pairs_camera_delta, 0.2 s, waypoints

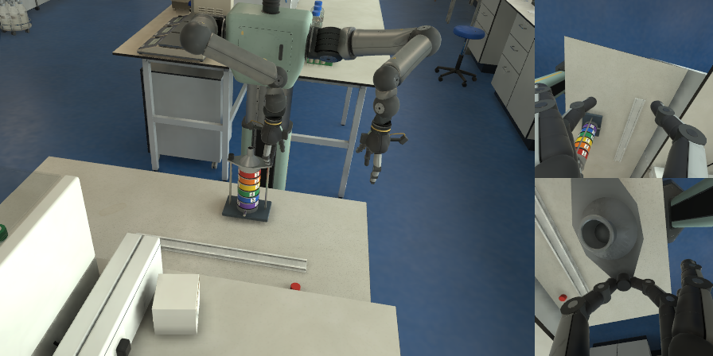R 8 -67 1662, -8 81 58, 33 -53 78, 14, tips 0 -17 144, 23 85 142, 0 15 145, -23 87 142. L 334 -27 1490, -8 81 58, 2 58 -81, 79, tips 0 49 145, 23 -101 131, 0 -48 147, -23 -101 131. Base. Camera 1162, 7 -81 -58

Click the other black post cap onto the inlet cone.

R: position x=+0 y=+5 z=+4 grip=-14 thumb thumb_x=+0 thumb_y=+24 thumb_z=-11 index index_x=+0 index_y=+0 index_z=+0 middle middle_x=+0 middle_y=-36 middle_z=-21 ring ring_x=+0 ring_y=+0 ring_z=+0 | L: position x=+0 y=+0 z=+0 rotation rx=+0.0 ry=+0.1 rz=-0.1 grip=+1 thumb thumb_x=+0 thumb_y=+0 thumb_z=+0 index index_x=+0 index_y=-3 index_z=-3 middle middle_x=+0 middle_y=+0 middle_z=+0 ring ring_x=+0 ring_y=-2 ring_z=-2 | base forward=+0 left=+0 turn_left=+0.0
